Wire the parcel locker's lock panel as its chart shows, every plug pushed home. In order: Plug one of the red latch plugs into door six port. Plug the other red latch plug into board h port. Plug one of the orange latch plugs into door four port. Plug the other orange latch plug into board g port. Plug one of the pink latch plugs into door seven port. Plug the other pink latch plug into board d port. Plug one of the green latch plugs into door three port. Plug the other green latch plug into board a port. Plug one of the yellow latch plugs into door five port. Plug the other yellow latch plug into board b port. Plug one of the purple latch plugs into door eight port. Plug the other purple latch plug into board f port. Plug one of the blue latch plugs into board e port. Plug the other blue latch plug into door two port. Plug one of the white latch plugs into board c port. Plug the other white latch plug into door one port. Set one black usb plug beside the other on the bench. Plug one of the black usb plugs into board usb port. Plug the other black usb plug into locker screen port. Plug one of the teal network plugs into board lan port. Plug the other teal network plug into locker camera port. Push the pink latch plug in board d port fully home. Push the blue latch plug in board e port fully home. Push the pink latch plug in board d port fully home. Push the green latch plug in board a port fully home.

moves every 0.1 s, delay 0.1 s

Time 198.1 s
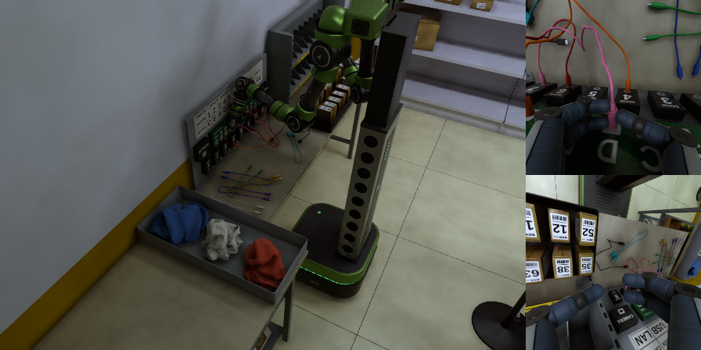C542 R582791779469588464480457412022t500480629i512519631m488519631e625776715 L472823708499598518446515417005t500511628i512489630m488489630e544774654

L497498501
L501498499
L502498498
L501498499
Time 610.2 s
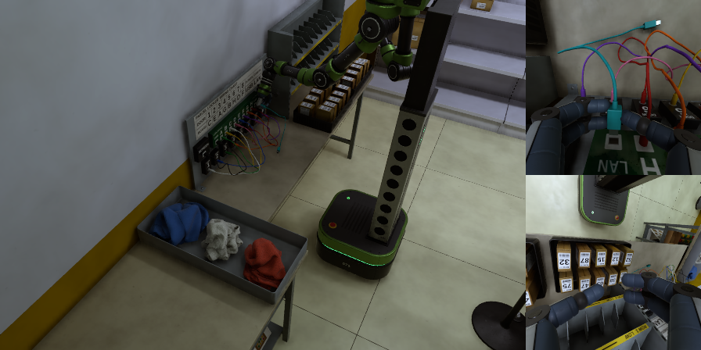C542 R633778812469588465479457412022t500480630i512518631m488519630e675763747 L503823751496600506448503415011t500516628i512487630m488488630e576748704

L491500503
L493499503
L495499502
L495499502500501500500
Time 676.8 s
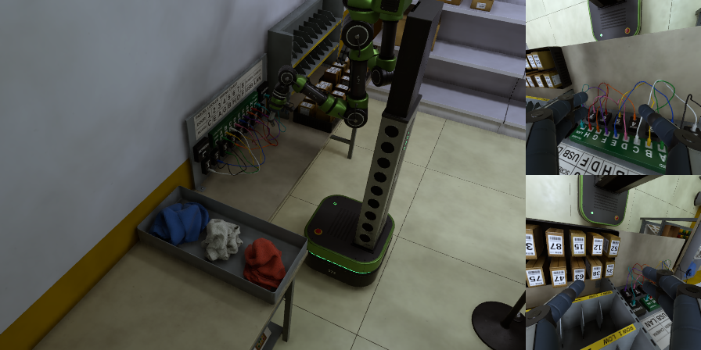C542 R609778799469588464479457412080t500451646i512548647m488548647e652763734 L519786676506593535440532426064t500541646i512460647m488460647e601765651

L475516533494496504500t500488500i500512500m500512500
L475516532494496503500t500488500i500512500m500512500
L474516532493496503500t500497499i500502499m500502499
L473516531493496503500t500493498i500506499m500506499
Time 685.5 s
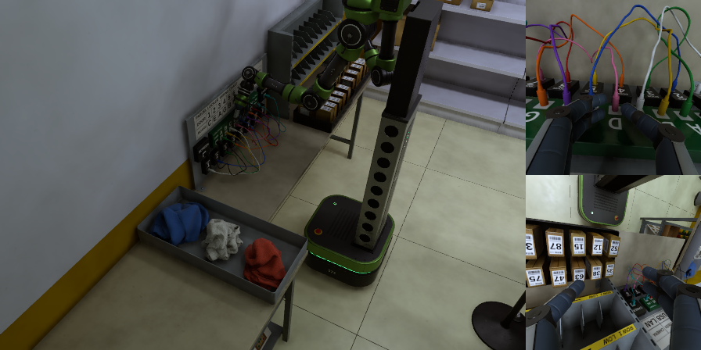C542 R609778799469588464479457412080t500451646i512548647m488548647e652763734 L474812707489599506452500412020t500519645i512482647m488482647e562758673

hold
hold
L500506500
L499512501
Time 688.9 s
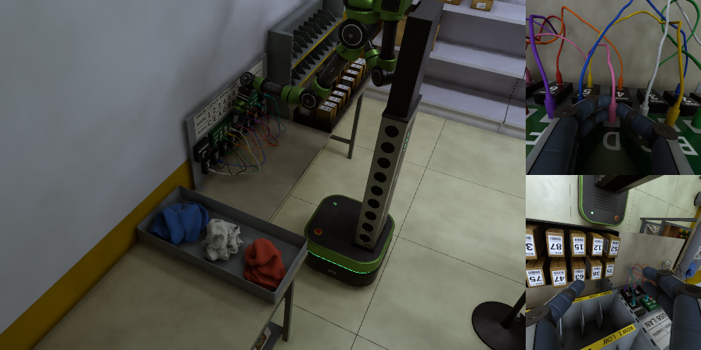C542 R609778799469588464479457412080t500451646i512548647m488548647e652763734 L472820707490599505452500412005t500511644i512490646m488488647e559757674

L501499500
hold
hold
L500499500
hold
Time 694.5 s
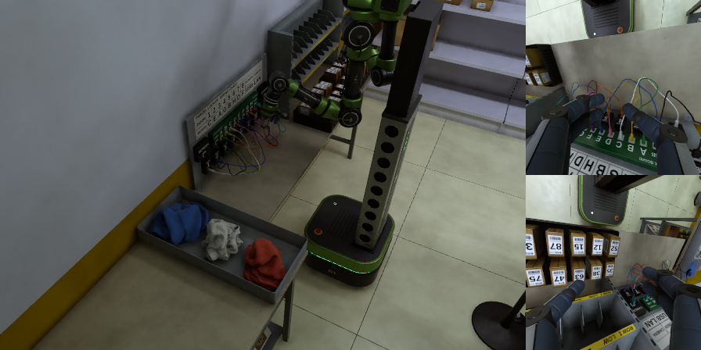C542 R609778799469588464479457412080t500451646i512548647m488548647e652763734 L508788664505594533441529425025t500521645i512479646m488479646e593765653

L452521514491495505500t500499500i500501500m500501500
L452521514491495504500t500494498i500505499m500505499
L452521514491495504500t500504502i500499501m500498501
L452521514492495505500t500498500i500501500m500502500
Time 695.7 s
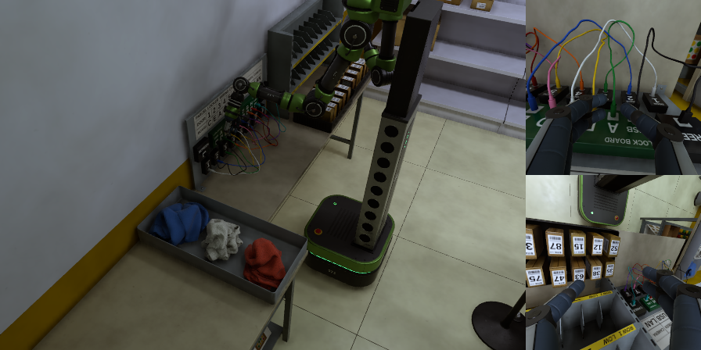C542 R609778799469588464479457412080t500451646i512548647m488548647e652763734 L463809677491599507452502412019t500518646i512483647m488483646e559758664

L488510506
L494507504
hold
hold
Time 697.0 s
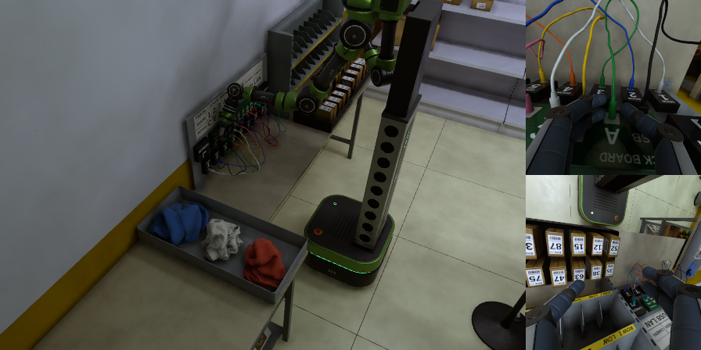C542 R609778799469588464479457412080t500451646i512548647m488548647e652763734 L458819679489599506452500412019t500518646i512483647m488483646e554756666

hold
hold
hold
Lt500495500i500505500m500505500
hold
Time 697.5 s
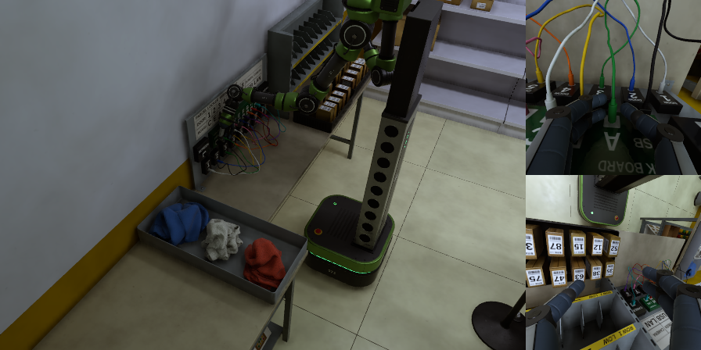C542 R609778799469588464479457412080t500451646i512548647m488548647e652763734 L458820679489599506452500412018t500518646i512483647m488483646e554756666

Lt500494500i500505500
L501499500t500494500i500505500m500505500
Lt500494500i500505500m500501500
Lt500500499i500505500
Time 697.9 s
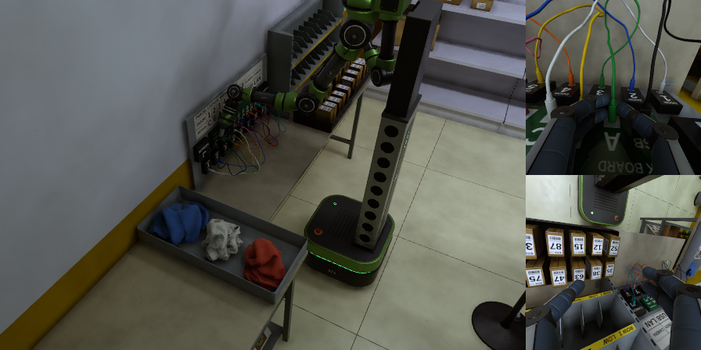C542 R609778799469588464479457412080t500451646i512548647m488548647e652763734 L458820679489599506452500412008t500513646i512488647m488487647e554756666

Lt500494497i500504498m500505498
Lt500485492i500510495m500512495
Lt500477488i500515492m500518492
Lt500476488i500517492m500518492
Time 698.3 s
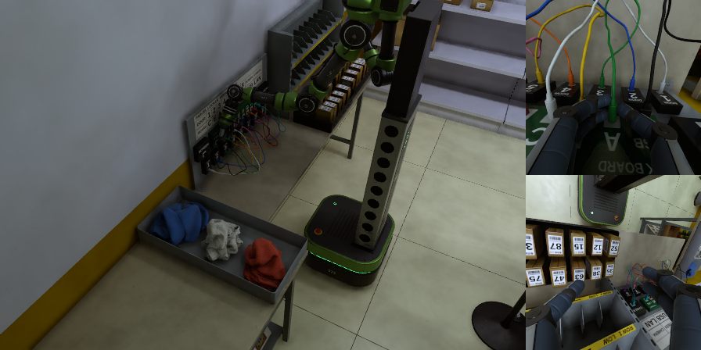C542 R609778799469588464479457412080t500451646i512548647m488548647e652763734 L458820679489599506452500412005t500511645i512490646m488488646e554756666

L500499500
L499499501t500478488
L498499502
L497499503
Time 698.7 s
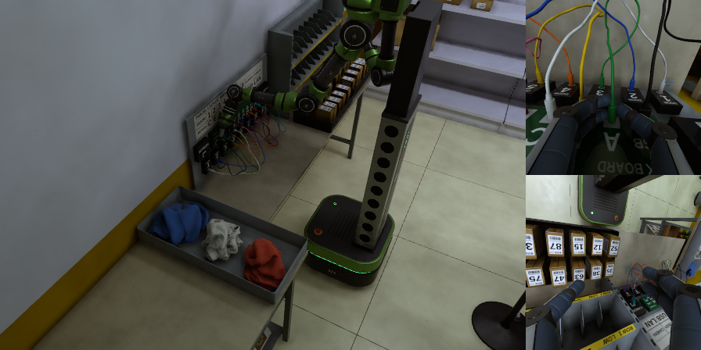C542 R609778799469588464479457412080t500451646i512548647m488548647e652763734 L457820679489599506452500412004t500510645i512490646m488488646e554756666

L495499503
L493498504
L493498504
L492498505
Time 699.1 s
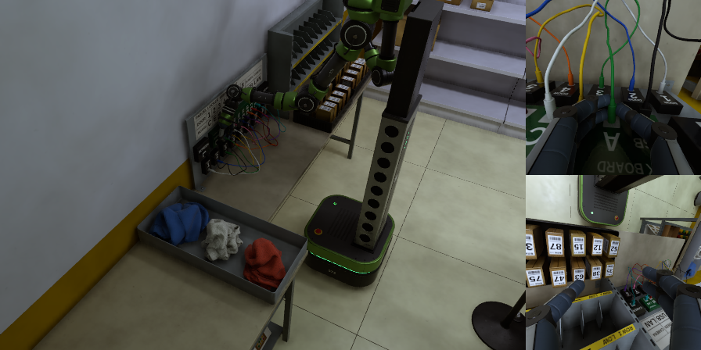C542 R610778799469588464479457412080t500451646i512548647m488548647e652763734 L457820679490599505452500412004t500510644i512490646m488488646e553755666

hold
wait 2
L495498504
L497498503
L498498502
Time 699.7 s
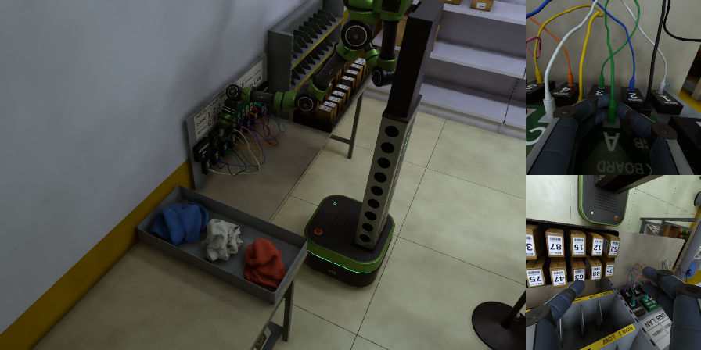C542 R610778799469588464479457412080t500451646i512548647m488548647e652763734 L457820680490599505452500412004t500510644i512490646m488488646e552755666

L499498501
L500498501
Lt500479489i500516492
Lt500486493i500511495m500512495
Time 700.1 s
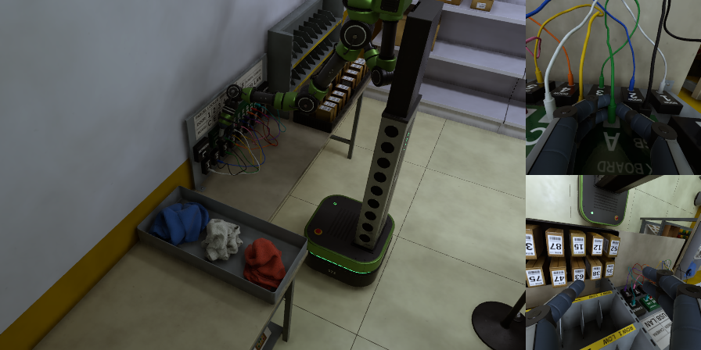C542 R609778799469588464479457412080t500451646i512548647m488548647e652763734 L457820679490599505452500412004t500510644i512490646m488488646e553756666

Lt500498498i500501498m500502498
Lt500507501i500494500m500496500
Lt500508501i500493500m500495500
Lt500508501i500492501m500495500
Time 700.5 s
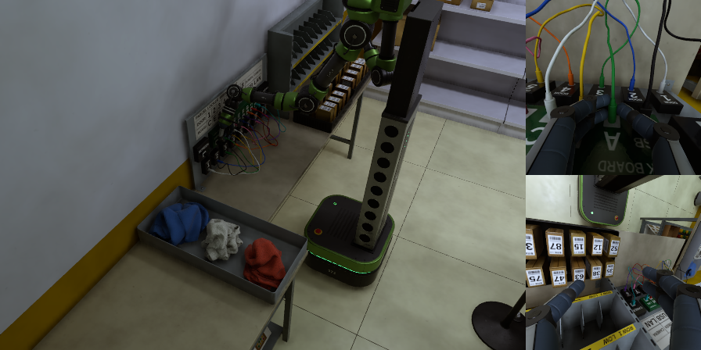C542 R609778799469588464479457412080t500451646i512548647m488548647e652763734 L457820680489599506452500412015t500516645i512485646m488485646e553756666

Li500496501m500496501
Lt500501500
Lm500497501
Li500501500
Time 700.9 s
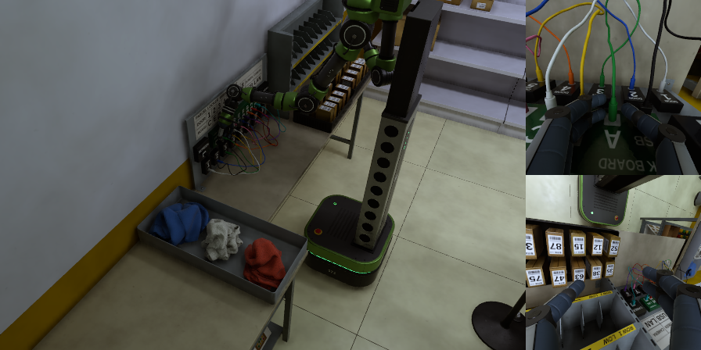C542 R609778799469588464479457412080t500451646i512548647m488548647e652763734 L457820680489599506452500412020t500519645i512482647m488482647e553756666

hold
L502496499
L502491499
L503486499
L505482498m500501500
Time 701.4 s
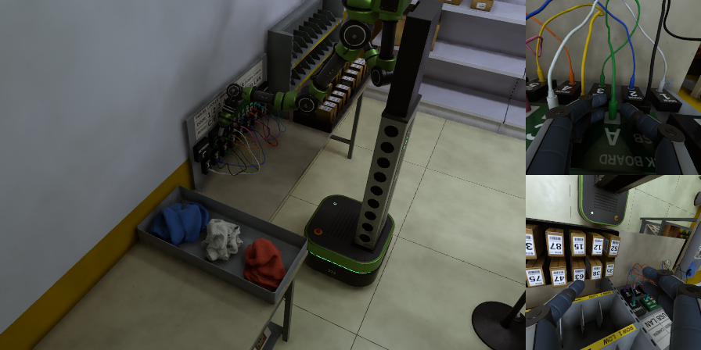C542 R609778799469588464479457412080t500451646i512548647m488548647e652763734 L457818680489599506452500412020t500519645i512482647m488481647e554756666

L510478494
L518475490
L530471485502502499500
L541469482505503498500t500504500i500496500m500496500
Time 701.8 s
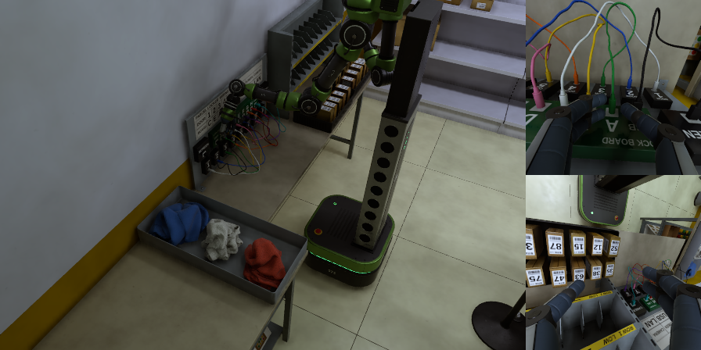C542 R609779799469588464479457412080t500451646i512548647m488548647e652763734 L462810677489599506452500412019t500519645i512483647m488482647e559759664

L550468481508505496500t500513500i500487500m500488500
L556469482510506495500t500521500i500479500m500480500
L559471483511507495500t500526500i500474500m500474500
L560472483511507495500t500520500i500480500
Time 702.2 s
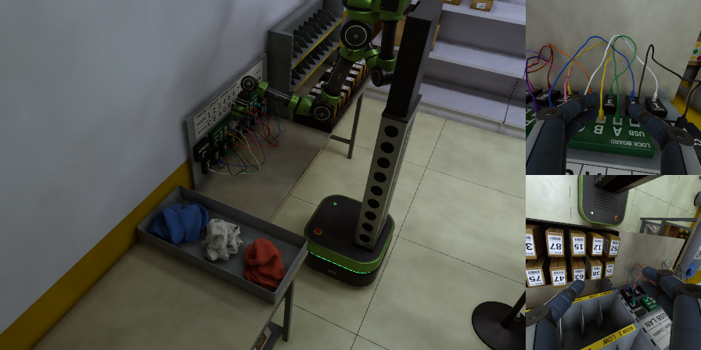C542 R609778799469588464479457412080t500451646i512548647m488548647e652763734 L479800672494598517447511416056t500537646i512465647m488465647e574763658

L561472483511506495500
L561473483510506495500
L561473482510506495500
L562474482510506495500
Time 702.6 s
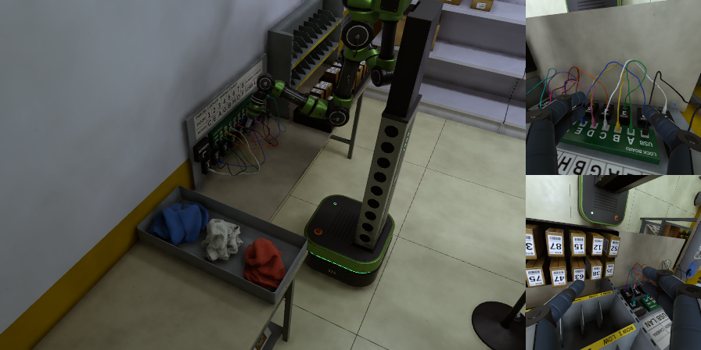C542 R609778799469588464479457412080t500451646i512548647m488548647e652763734 L499791666500596528442523422079t500549646i512453647m488453647e589765654

L562474482511506494500m500499500
L562475483510506494500
L558477484510506495500
L554479485509506496500
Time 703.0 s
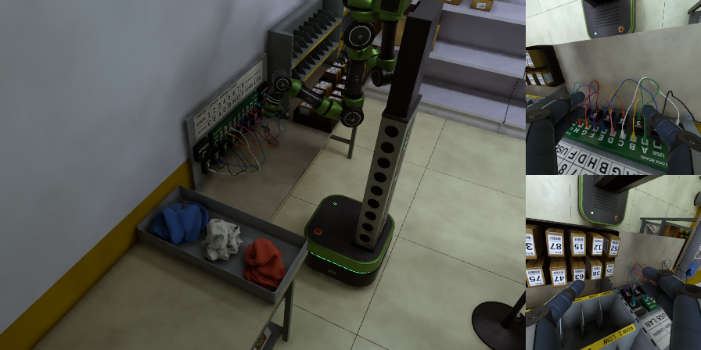C542 R609778799469588464479457412080t500451646i512548647m488548647e652763734 L519783661507592539439535429080t500549646i512453647m488452647e602765654

L545483487508505496500
L535487490506504497500
L522492494
hold
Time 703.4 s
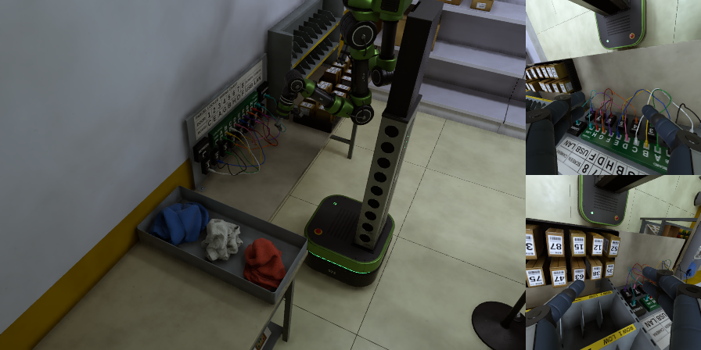C542 R609778799469588464479457412080t500451646i512548647m488548647e652763734 L532778657512588545437542435080t500549646i512453647m488452647e610763657

hold
hold
hold
hold
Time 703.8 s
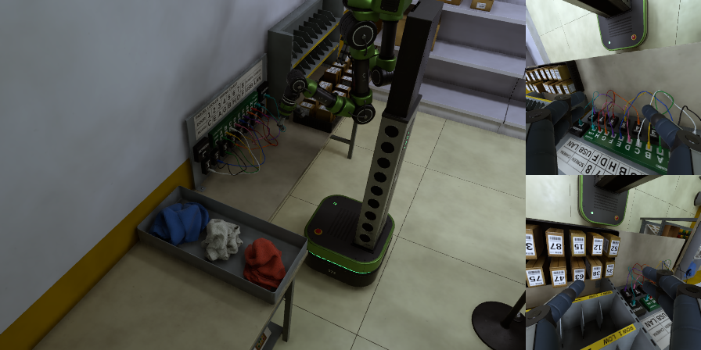C542 R609778799469588464479457412080t500451646i512548647m488548647e652763734 L532778657513588546437543435080t500549646i512453647m488452647e610763657

hold
hold
hold
hold
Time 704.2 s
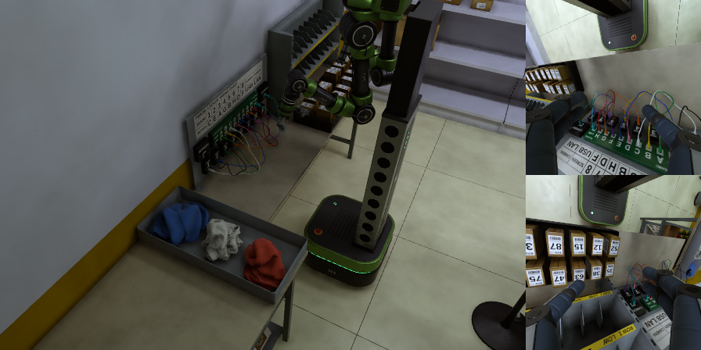C542 R609778799469588464479457412080t500451646i512548647m488548647e652763734 L532778657513588546437543435080t500549646i512453647m488452647e610763657

hold
hold
hold
hold
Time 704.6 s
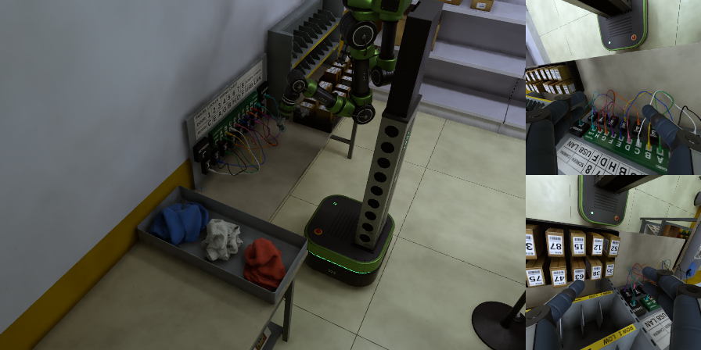C542 R609778799469588464479457412080t500451646i512548647m488548647e652763734 L532778657513588546437543435080t500549646i512453647m488452647e610763657

done
